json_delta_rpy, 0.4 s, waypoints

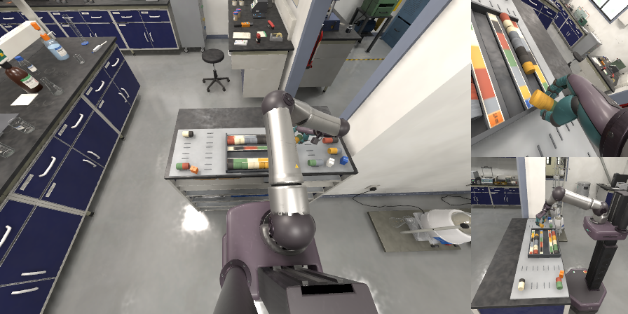R 530 -212 91, 6 5 -100, 79 61 8, 30, tips 15 25 124, 23 69 125, 6 69 125, -10 41 57, -22 41 52. Base. Camera 11 150 797, 51 -2 -86, -4 -100 0

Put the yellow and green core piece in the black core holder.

{"arm": {"position": {"x": 31.6, "y": 65.2, "z": -0.6}, "rotation": {"roll": -2.7, "pitch": 3.0, "yaw": -33.4}, "grip": 0.15, "thumb": {"thumb_x": 2.8, "thumb_y": 29.7, "thumb_z": -10.7}, "index": {"index_x": -1.7, "index_y": -16.5, "index_z": -5.0}, "middle": {"middle_x": -0.6, "middle_y": -15.1, "middle_z": -5.4}, "ring": {"ring_x": -1.0, "ring_y": 0.8, "ring_z": -0.5}, "little": {"little_x": 0.2, "little_y": 0.3, "little_z": -0.7}}, "base": {"forward": 0.0, "left": -0.1, "turn_left": 0.0}}
